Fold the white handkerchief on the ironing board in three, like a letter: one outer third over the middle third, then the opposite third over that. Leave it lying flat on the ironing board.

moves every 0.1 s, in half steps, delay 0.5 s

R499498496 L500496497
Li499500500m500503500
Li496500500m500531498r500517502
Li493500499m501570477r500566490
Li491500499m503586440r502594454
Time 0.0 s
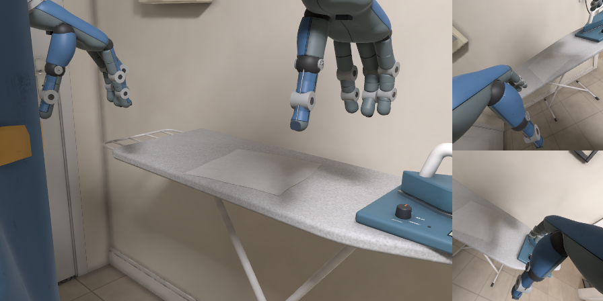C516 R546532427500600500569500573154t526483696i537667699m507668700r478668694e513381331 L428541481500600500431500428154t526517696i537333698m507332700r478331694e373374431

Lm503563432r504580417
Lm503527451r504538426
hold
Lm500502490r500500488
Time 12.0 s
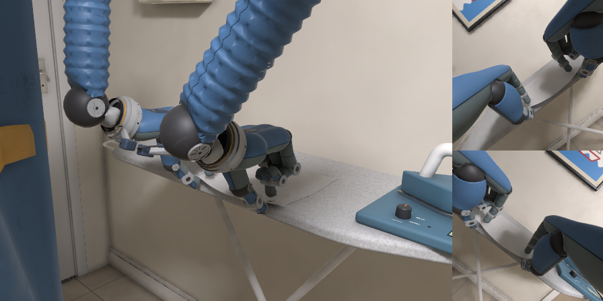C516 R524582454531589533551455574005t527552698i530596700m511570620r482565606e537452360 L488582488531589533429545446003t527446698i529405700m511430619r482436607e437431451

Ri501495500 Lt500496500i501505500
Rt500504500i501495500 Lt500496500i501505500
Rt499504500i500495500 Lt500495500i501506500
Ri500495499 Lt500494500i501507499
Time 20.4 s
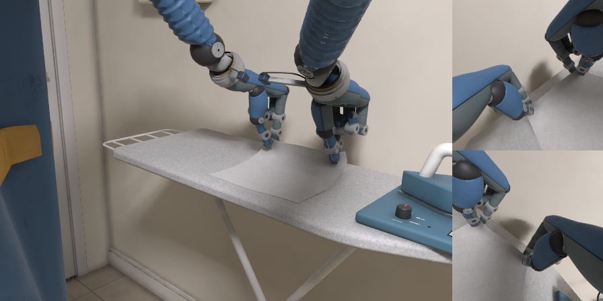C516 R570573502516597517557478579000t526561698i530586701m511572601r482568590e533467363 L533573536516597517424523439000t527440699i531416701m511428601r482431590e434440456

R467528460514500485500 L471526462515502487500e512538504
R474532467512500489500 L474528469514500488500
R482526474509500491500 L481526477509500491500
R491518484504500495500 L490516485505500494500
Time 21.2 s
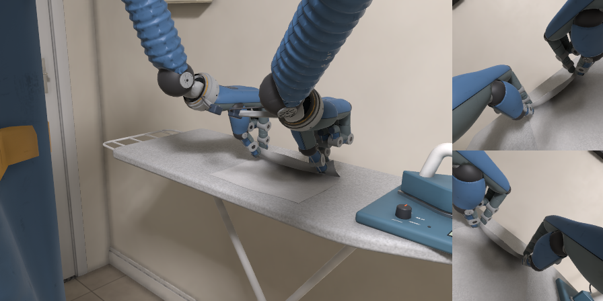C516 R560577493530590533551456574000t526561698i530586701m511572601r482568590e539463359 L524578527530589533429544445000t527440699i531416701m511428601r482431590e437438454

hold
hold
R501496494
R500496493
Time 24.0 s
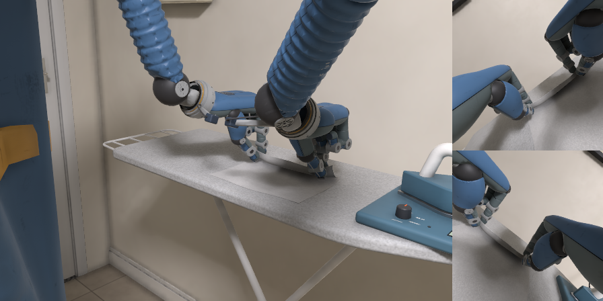C516 R560579492531589533550455574000t526561698i530586701m511572601r482568590e539463359 L524579526531589533429545445000t527440699i531416701m511428601r482431590e437439454

R502494496498500504500 L500492497498500504500
R502492496495500506500t502509497i502490497m500499503r500500502 L500490497495500506500t501488496i501508497m500500503r500501502
R503488498490500510500t501493499i499510500m500499509r500498508 L500486497490500510500t500505499i498489501m500501509r500502508
R501484494486500512500t500480500i498515499m500496514r500497513 L499486496485500513500t499520499i497484499m500502517r500504515
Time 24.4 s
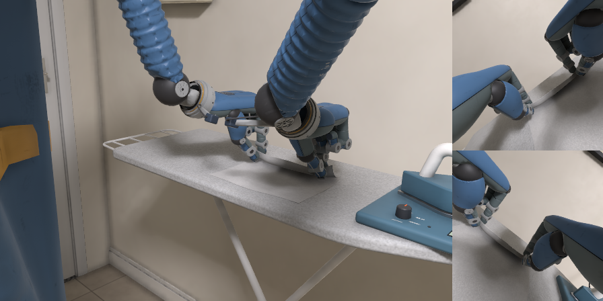C516 R560579492531589533550455574000t526561698i530586701m511572601r482568590e539463359 L524579526531589533429545445000t527440699i531416701m511428601r482431590e437439454

R497480492481500518500t500477500i496526500m500498513r500500511 L495482493481500518500t499524500i496474499m500501514
R491476487478500520500i497520500m500498507r500499509 L492478489479500522500t499518500m500502507r500501508
R483474480477500523500t500493500m500501504r500499505 L485472481479500522500t500507500m500500503r500500503
R474470469478500520500m500501503 L475470468478500520500
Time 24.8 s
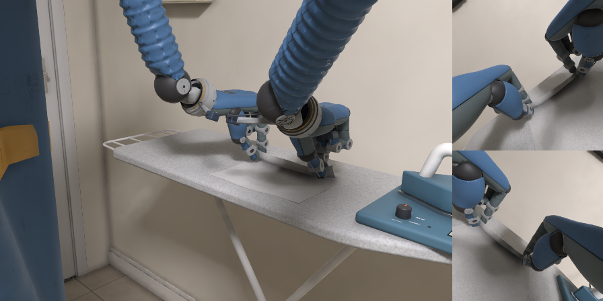C516 R560579491528591530552459575000t526560698i531586701m511571605r482568593e539462359 L524578526529591530428542444000t527440698i531414701m511429604r482432593e436437454

R462474453481500518500 L464472455481500518500
R452478441483500514500 L457478438484500516500
R444486430485500513500 L450486425486502515500i500501500
R443492425485500513500 L450490421486502515500
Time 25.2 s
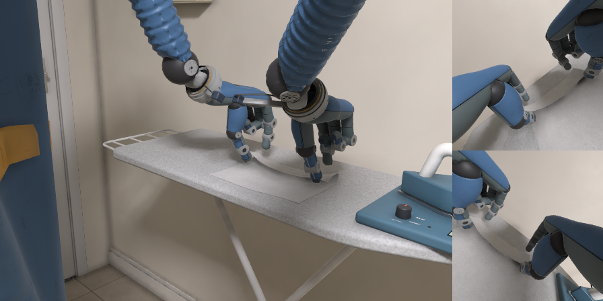C516 R558576489516597517556477580026t526538698i527611700m511569618r482565606e539455359 L522576524516597517424524440027t526462698i527388700m511431619r482435606e435431453

R443498425483500514500 L449496423486500515500
R442506428483500514500e515494487 L452504424483500514500
R449522433481500515500e514512492 L456522430483500514500
R458534444483500514500e512528499 L463534440485500513500
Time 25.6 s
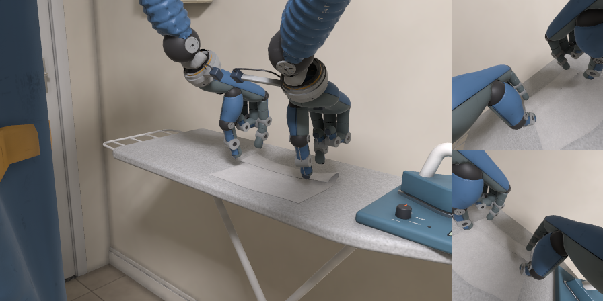C516 R549572480507599509557489581027t526538698i527612700m511569620r482565607e541446357 L513573514507599508422511438028t526463698i527388700m511431619r482435607e432421450

R474532462e508532501 L477530460488502511500
R488518479492500506500 L490516478
L497500492
R498496494
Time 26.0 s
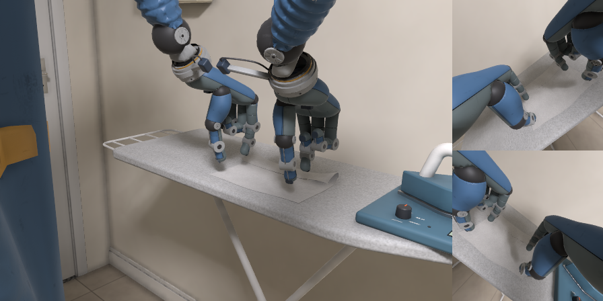C516 R540573469500600502558498582027t526538698i527612700m511569620r482565607e543441353 L505574502501600501422501437028t526463698i527388700m511431619r482435607e431415447

hold
hold
hold
R499508496500498500500 L495508493500496500500
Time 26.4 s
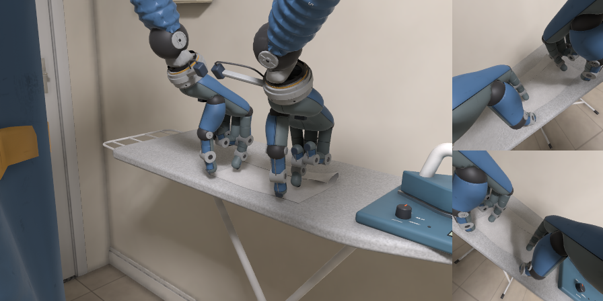C516 R537578465496600496558506581027t526538698i527612700m511569620r482565607e544442353 L502578498496600496422494438028t526463698i527388700m511431619r482435607e431416448

R498518497500494500500 L490518490500492500500
R497524495 L489524488
R497520495 L493518490
R492508489 L492508489
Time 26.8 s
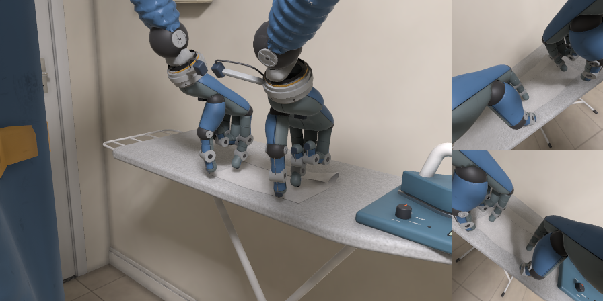C516 R536578465496600496558506581027t526538698i527612700m511569620r482565607e544442353 L502578497496600495422494438028t526463698i527388700m511431619r482435607e431416448

R482502478 L483504480501502502500
R472502466500502500500 L474504469
R463502457i500499499 L465504461
R460502453 L460504457500502503500
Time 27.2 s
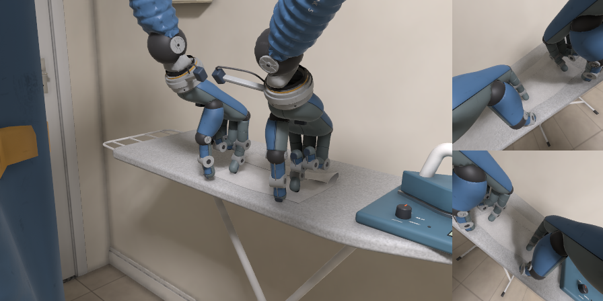C516 R536581465496600495556506583027t526538698i527611700m511569620r482565607e544445353 L501581497497600495424494435027t526463698i527388700m511431619r482435607e434417447

R458502451498502501500 L459504455
R460500453 L462502456498504504500i500503500
R461500454i500499500 L463502457i500503499
R468500461496502501500 L469502463
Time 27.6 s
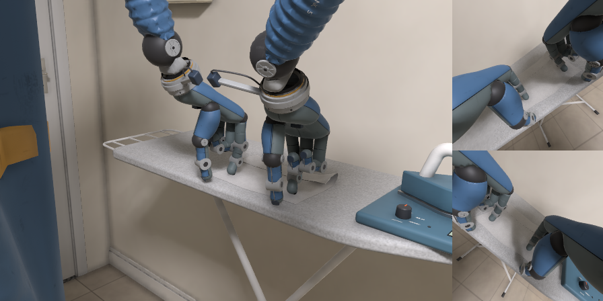C516 R533581461496600497556505583028t526538698i527613700m511569620r482565607e545443353 L498582493497600497423496436028t526463698i527387700m511430619r482435607e434416446

R477500470 L476502473495502503500i500503499
Ri500498500 L487502482i500502500
R495500489
hold
